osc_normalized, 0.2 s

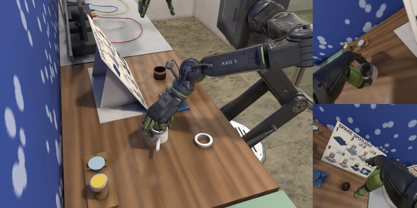R 422 62 311, 0 0 -100, 100 0 0, 96, tips 15 -12 123, 21 106 124, 4 106 125, -13 107 122, -28 104 102. L 478 446 70, 0 0 -100, -94 -35 0, 52, tips 15 -14 124, 24 -80 126, 6 -80 125, -10 -41 57, -22 -41 52. Base. Camera 577 1052 658, -12 -78 -62, -99 15 0

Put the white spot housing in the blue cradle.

[0.000, 0.000, 0.000, 0.000, 0.000, 0.000, -1.00, 0.000, 0.000, 0.000, 0.000, 0.000, 0.000, 0.000, 0.000, 0.000, 0.000, 0.000, 0.000, 0.000, 0.000, 0.000, -0.020, -0.025, 0.054, -0.003, 0.000, -0.147, 0.24, 0.000, 0.000, 0.000, 0.000, 0.000, 0.000, 0.000, 0.000, 0.000, 0.000, 0.000, 0.000, -0.004, -0.010, -0.010, 0.000, 0.000, 0.000]
